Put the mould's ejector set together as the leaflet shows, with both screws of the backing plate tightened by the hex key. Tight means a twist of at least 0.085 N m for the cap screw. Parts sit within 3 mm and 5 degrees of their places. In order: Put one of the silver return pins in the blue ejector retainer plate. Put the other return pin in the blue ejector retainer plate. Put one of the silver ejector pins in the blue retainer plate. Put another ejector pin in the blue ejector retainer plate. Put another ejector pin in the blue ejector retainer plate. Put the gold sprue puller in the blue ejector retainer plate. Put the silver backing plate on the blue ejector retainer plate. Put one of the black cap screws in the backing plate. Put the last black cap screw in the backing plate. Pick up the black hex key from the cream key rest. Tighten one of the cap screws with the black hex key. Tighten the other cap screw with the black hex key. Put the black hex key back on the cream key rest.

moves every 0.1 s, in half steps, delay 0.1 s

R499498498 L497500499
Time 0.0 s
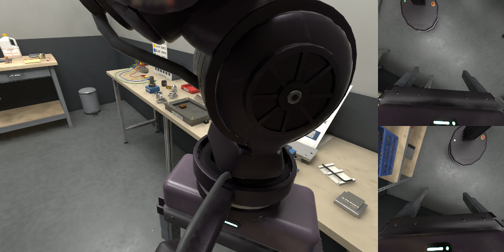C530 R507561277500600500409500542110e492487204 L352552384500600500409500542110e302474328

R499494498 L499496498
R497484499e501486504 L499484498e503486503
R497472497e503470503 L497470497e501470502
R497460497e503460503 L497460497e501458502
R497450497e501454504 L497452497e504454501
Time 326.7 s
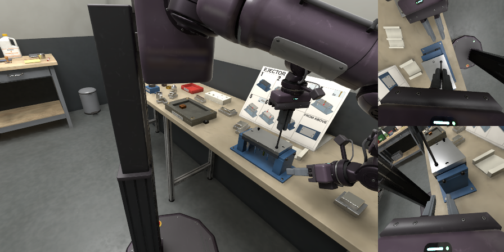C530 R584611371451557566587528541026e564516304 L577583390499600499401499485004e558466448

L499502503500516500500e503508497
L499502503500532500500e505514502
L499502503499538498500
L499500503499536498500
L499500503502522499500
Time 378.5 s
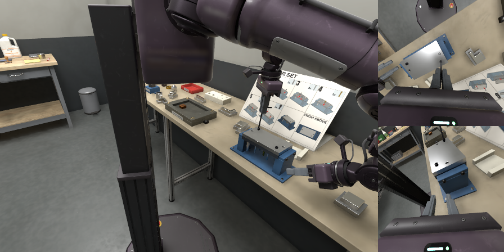C530 R584611371451557566587528541026e564516304 L572582421500600500498500600004e555486488

L496502501
hold
hold
hold
hold
L496500501500514500500
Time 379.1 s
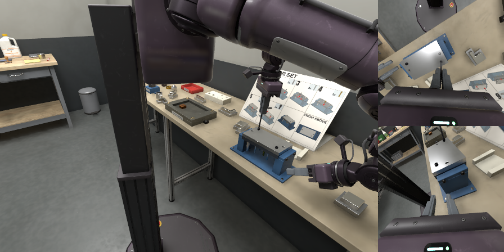C530 R584611371451557566587528541026e564516304 L572582421500600500498500600004e555486488

L496500501500530500500
L496502501500536500500
L496502501500542500500
L496502501500564500500e502484493
L496500501500588500500
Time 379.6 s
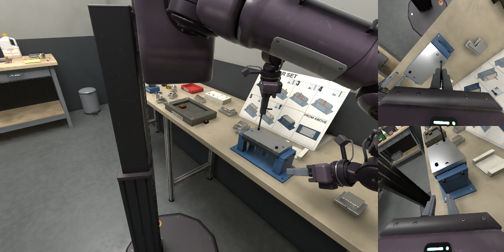C530 R584611371451557566587528541026e564516304 L572582421501600500530500595004e555485487

L496500501501600502500
L496500501501602502500e503474484
L496500501500602500500
L494500502499602498500
L494500502499604498500e500476483
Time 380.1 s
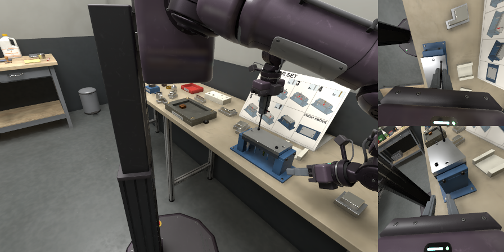C530 R584611371451557566587528541026e564516304 L571583421500600500595500530004e555478485

L496500501500604500500
L496500501502602499500
L496500501500602500500
L494500502500602500500e498474484
L495500504499602498500
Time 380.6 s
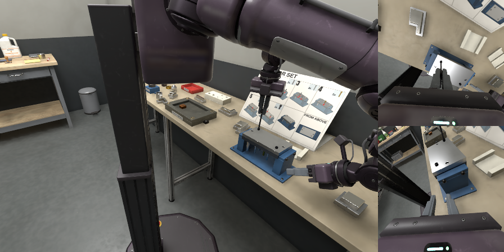C530 R584611371451557566587528541026e564516304 L571583421500600500578500437004e555472481

L495500504499602498500
L497500503500598500500e498476477
L497500503500574500500
L497500503500554500500
L497500503500566500500
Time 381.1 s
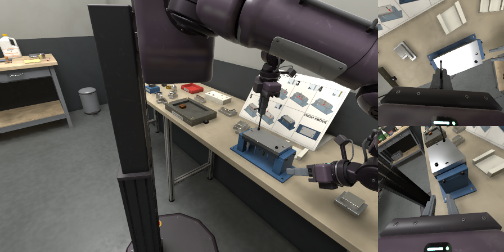C530 R584611371451557566587528541026e564516304 L571583421500600499506499400004e554465477

L499502503500590500500
L499502503499600498500e500494489
L499502503499602498500e501506504
L499502503500602500500e502504506
L499502503500602500500e503506503
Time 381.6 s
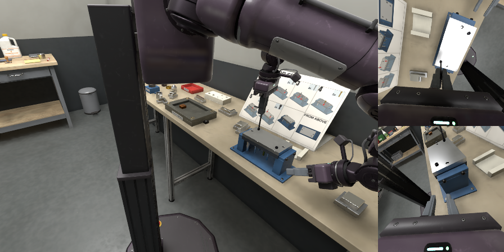C530 R584611371451557566587528541026e564516304 L571583422500600500427500432004e554462474

L499502503500602500500e503502501
L499502503498602501500e501504502
L499500503498602501500e500502500
L498500501500604500500e503504501
L498500501500602500500e503504497
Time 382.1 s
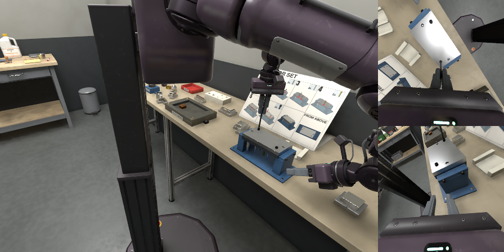C530 R584611371451557566587528541026e564516304 L571583422500600500403500523004e554462475

L499500498500602500500
L498500501500602500500
L498500501500600500500
L498500501500584500500
L498500501500568500500
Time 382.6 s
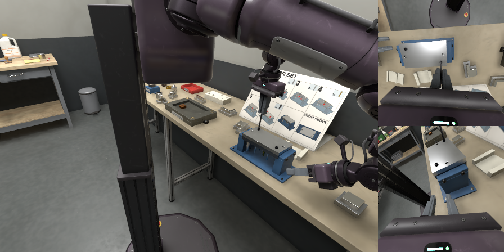C530 R584611371451557566587528541026e564516304 L572583421500600500462500593004e553458471

L497500499498560501500e490468455
L496500501500544500500e482454432
L497500503500520500500
hold
L499500503500500500500
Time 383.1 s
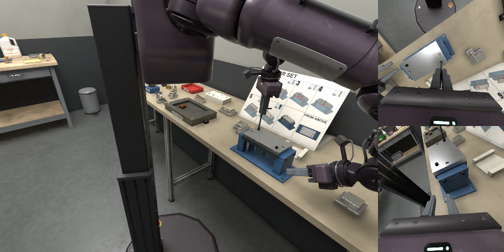C530 R584611371451557566587528541026e564516304 L571583421500600500501500600004e550451460

hold
hold
hold
L498496501499498498500
L499494503499496498500
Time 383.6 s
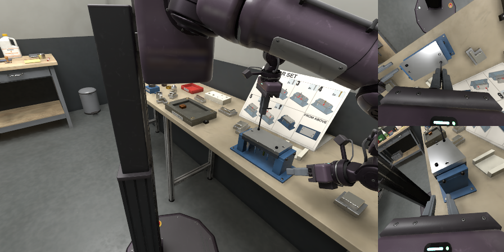C530 R584611371451557566587528541026e564516304 L571583421500600500500500600004e550451460

L499492503500496500500
L499492503500496500500
hold
L496498501500492500500
L496498501500456500500
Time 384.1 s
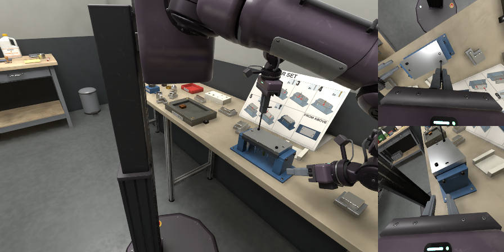C530 R584611371451557566587528541026e564516304 L572582421500600500497500600004e550450461

L497500503500416500500
L497500503500400500500e519548555
L495500504500398500500e520558567
L496500506500398500500
L495500504500398500500
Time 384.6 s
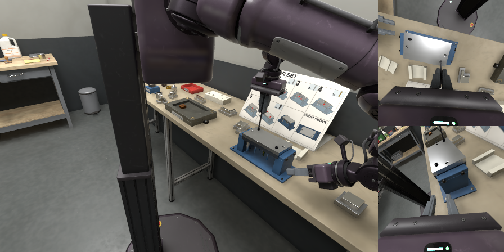C530 R584611371451557566587528541026e564516304 L571582422500600500425500566004e553458472

L494498500500398500500
L494498500500398500500
L496500499500398500500
L496500501500398500500
L496500501500398500500e504524511
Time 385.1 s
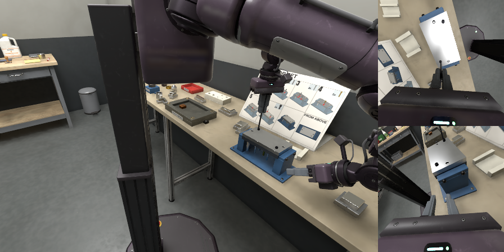C530 R584611371451557566587528541026e564516304 L571582422500600499403500475004e554467480

L496500501500398500500
L497498499500398500500
L497498499500398500500
L497500499500398500500e504522505
L497500499500398500500
